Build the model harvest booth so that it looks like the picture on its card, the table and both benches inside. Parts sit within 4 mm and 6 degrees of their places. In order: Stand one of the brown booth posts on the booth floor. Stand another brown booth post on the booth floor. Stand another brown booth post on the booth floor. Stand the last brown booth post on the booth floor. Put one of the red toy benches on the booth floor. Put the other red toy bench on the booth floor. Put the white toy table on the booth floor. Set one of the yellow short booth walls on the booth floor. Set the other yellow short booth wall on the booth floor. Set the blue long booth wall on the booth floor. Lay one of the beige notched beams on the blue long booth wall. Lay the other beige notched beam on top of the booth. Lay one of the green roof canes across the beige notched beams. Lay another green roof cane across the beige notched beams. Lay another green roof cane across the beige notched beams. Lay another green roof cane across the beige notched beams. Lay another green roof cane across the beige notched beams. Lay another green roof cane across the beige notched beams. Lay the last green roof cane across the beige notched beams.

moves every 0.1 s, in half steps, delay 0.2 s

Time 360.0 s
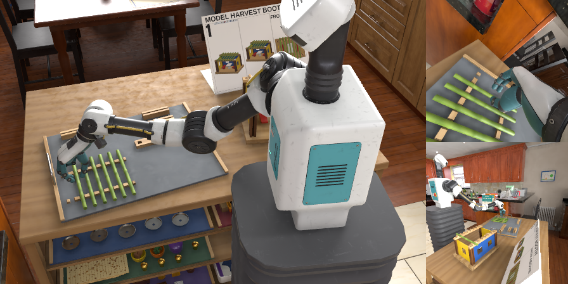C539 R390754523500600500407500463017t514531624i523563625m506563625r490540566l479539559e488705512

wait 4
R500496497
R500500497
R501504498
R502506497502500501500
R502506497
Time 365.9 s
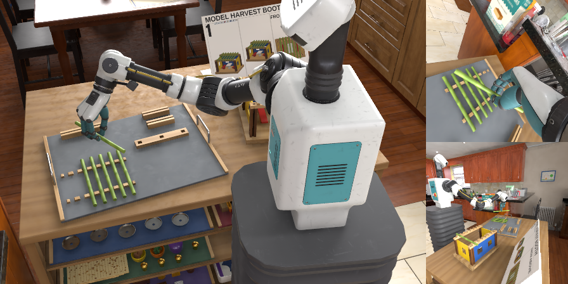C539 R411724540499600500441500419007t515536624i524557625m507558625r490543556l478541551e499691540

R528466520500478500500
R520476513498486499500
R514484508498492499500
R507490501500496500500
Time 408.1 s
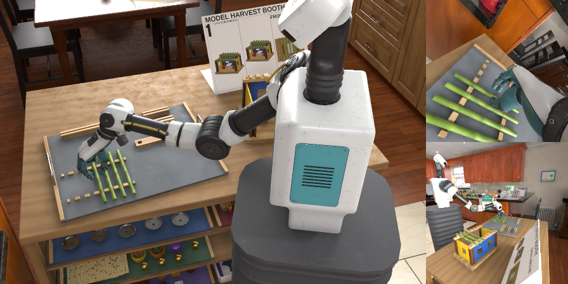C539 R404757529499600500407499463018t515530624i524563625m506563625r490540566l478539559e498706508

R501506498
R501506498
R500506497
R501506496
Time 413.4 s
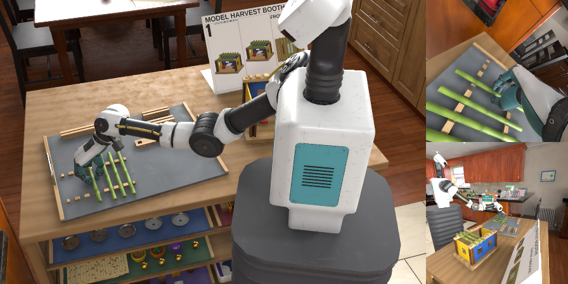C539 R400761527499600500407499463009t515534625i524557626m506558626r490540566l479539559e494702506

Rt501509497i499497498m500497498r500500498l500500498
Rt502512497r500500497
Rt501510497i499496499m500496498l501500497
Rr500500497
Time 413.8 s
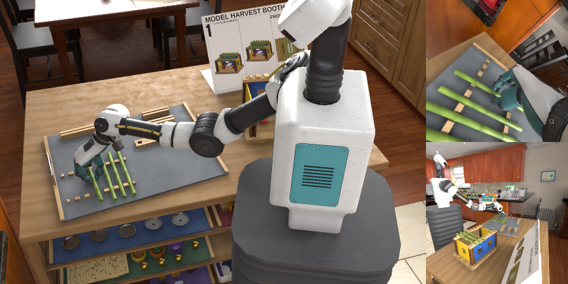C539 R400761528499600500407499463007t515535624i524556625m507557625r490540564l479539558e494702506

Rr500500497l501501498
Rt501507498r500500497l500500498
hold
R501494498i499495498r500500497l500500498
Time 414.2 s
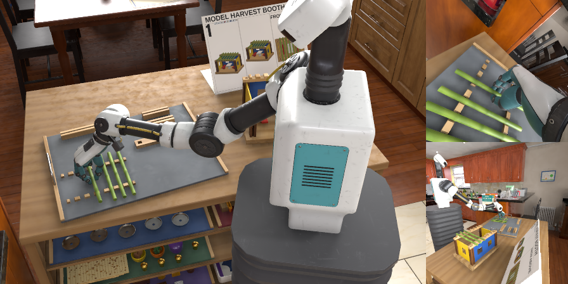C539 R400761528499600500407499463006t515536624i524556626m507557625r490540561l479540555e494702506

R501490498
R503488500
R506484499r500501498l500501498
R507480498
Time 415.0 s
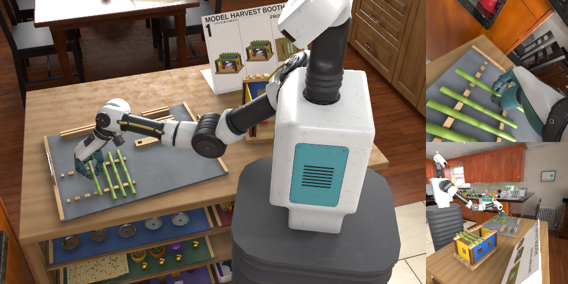C539 R402754529499600500407499463005t515536624i524556625m507557625r490541557l479541551e497704508

R539448534500492500500r500502499
R546450539500490500500
R552454544498488499500
R555458547498486499500
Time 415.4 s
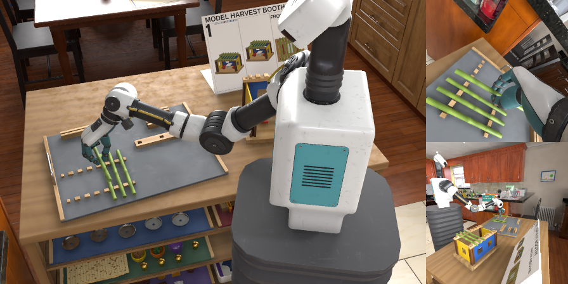C539 R411743537499600500410499457004t515537624i524555625m507557625r490543556l478542551e503706515

R558460546500484500500i500497499
R558456546500484500500
R558456546498484499500t501502499m500499500
R556456545498484499500t500499502i500499501m500498502r500497510l501497509
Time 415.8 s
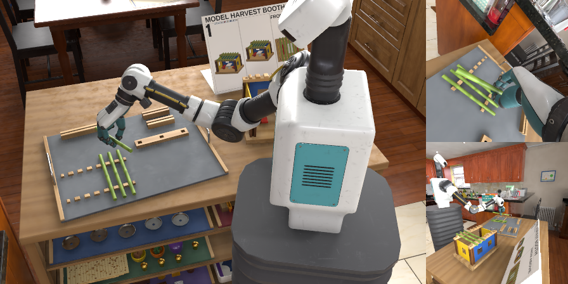C539 R423734548499600500415499447000t515542623i523552624m506554624r490543556l478542551e512704528

R556460545501484498500i500498501
R555460547500484500500t500500502m500497501
R555460547498484499500t500501499i500500499m500499499
R555460547498486499500t501506497i499499499m500498498r500500499l500501499
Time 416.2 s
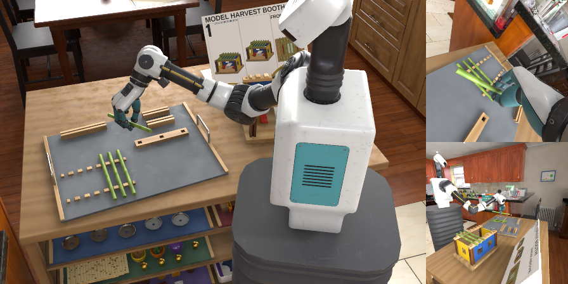C539 R435726558499600500422499437000t515540625i524551626m506552626r490540565l479539560e521698541

R550462540500488500500t501509497i499498499m499497498r500500497l500500497
R542468531500490500500t501507498i499497499
R531476522500492500500r500500497l501500497
R520482513500494500500t501506498i499496499r500500497
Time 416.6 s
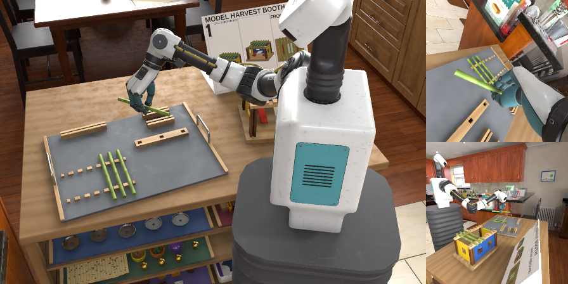C539 R445720566499600500428499430000t515542624i523552625m506551625r490540563l479539557e529690551

R511486506l501501498
R506492502r500500497l500500498
Rm500497499l500500498
Rr500501497l500500498
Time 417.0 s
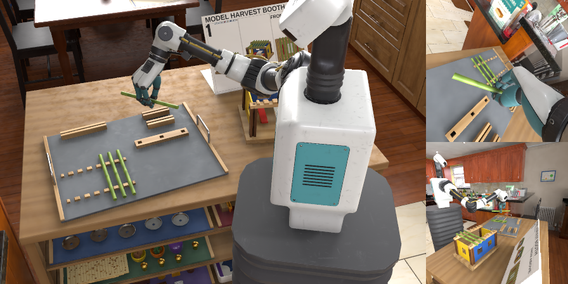C539 R447718568499600500430499429000t515542624i523552625m506551625r490540559l479539554e532688553

Rl500501498
B500500497
Ri499496498r500501499l500501499 B500500489
Rl500501499 B500500476
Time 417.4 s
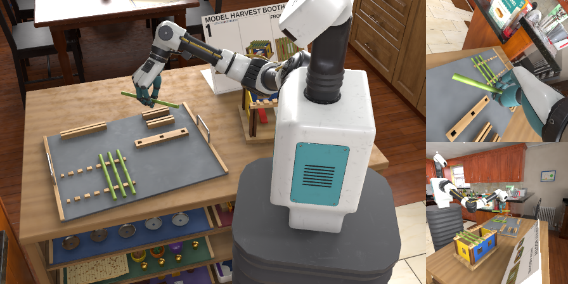C539 R448718569499600500429499430000t515542624i523551625m506551625r490541557l479540552e532688553

Rr499501499 B500500464
Rr499501499l500501499 B500500453
R502496497 B500500444
Rr500501499 B500500435
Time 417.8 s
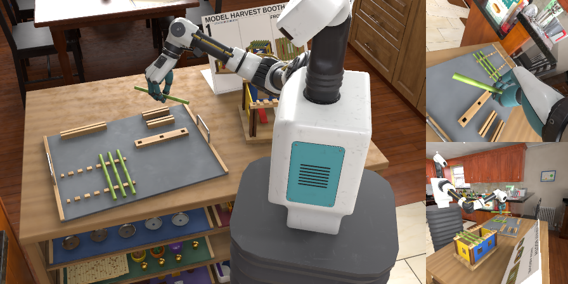C539 R464718580499600500421499439000t515542624i523551625m506551625r490542556l478541551e544688554

B500500430
B500500426
B500500425
B500500425
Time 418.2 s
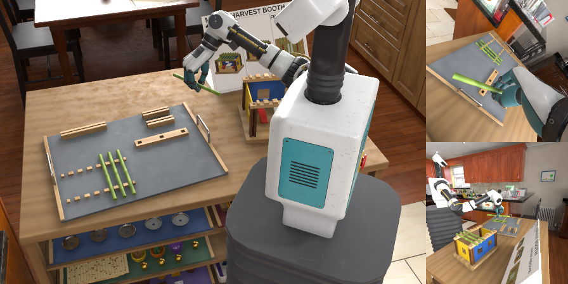C539 R492718592499600500411499455000t515542624i523551625m506551625r490543556l478542551e568688552

B500500427
B500500432
B500500440
B500500449
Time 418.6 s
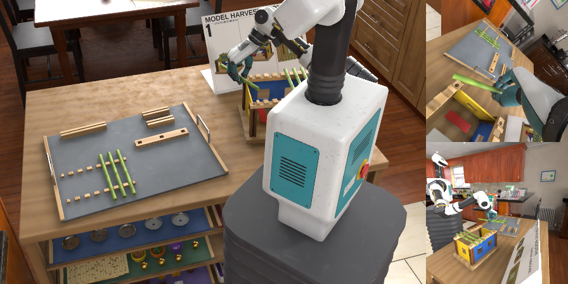C539 R531718601499600500403499478000t515542624i523551625m506551625r490543556l478542551e592688544

B500500459
B500500471
B500500483
hold
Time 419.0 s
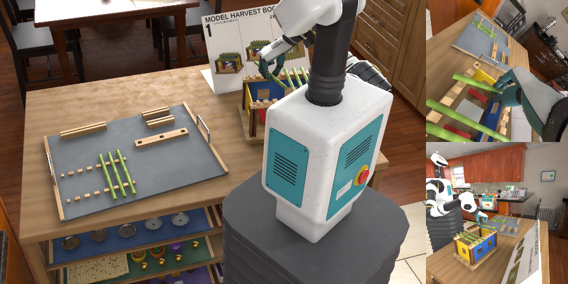C539 R548718601499600500401499488000t515542624i523551625m506551625r490543556l478542551e605688537

hold
hold
hold
hold
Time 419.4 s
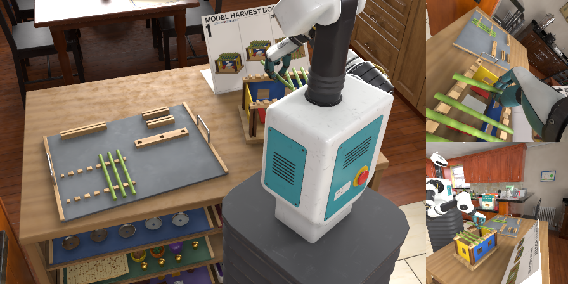C539 R550718601499600500401499489000t515542624i523551625m506551625r490543556l478542551e606688537

R501496496501500498500
R501498496502502497500
R502500497504504495500
R505500497503506493500
R507502498505508491500
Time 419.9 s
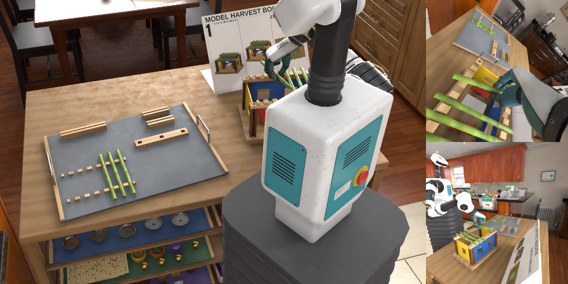C539 R550718601501600501400501490000t515542624i523551625m506551625r490543556l478542551e607688536

R508504496506508489500
R507502495507508488500
R508502496507508488500
R507504495506508489500
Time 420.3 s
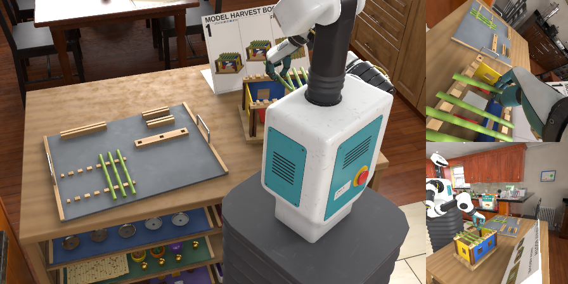C539 R552720601508600504400508496000t515542624i523551625m506551625r490543556l478542551e608689535

R507506495506510489500
R507506495506510487500
R507504495506508487500
R505504497507508488500
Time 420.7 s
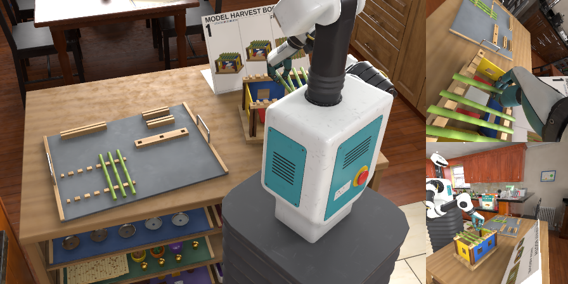C539 R554721601518598508402518504000t515542624i523551625m506551625r490543556l478542551e608691533

R507504495507508488500
R507504495506508489500
R505504497505508491500
R504506498503506493500
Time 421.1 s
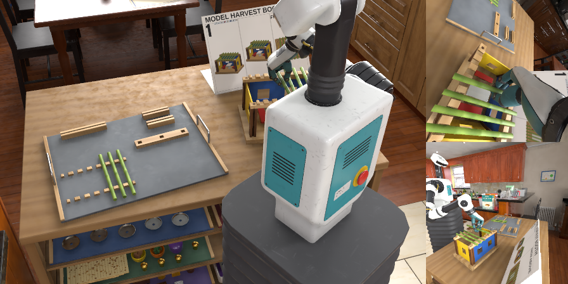C539 R556723601526596511404525510000t515542624i523551625m506551625r490543556l478542551e607694532

R502508497503504493500
R500508497
R500506497
hold
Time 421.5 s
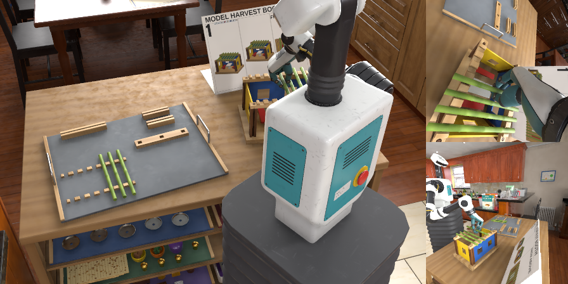C539 R557725601532594512406530515000t515542624i523551625m506551625r490543556l478542551e605696531

R500500497
hold
hold
hold
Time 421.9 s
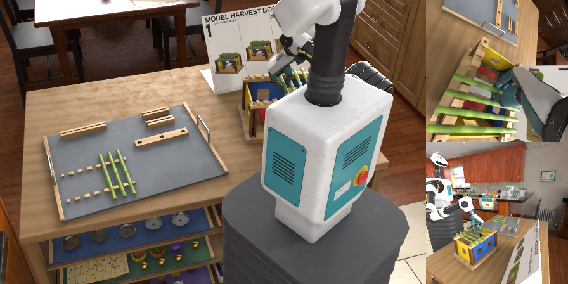C539 R557726601532594512406530514000t515542624i523551625m506551625r490543556l478542551e605697530

hold
R498498499
R500500500500502500500
R501504498
R501506498
R500506497502500501500
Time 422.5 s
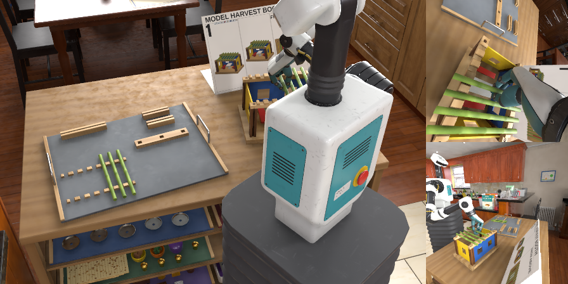C539 R557727601532594512406530515000t515542624i523551625m506551625r490543556l478542551e605697530

R500506497
R500504497
R500504497
hold
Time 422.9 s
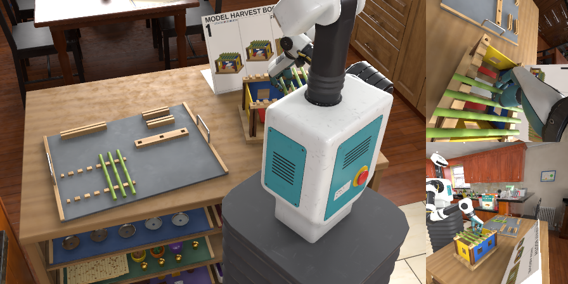C539 R557729601531594512406529515000t515542624i523551625m506551625r490543556l478542551e606697530

hold
hold
R497498498t501503499i500498499m500498499
Rt499500500i500499500m500499500
R495496496t500498500i500502500m500502500
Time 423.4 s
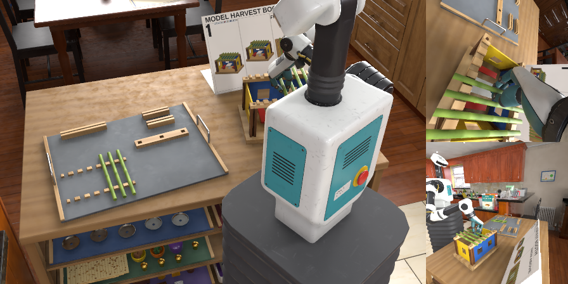C539 R557729601531594513406529515000t515542624i523551625m506551625r490543556l478542551e606698529

R494496495t500499500i500501500m500501500
R494496495t500497500i500505500m500506500r500500501l500500501
R495494496i500503500m500503500r500498502l500498502
R494492498t501489500i500510500m500510500r500497503l501497503
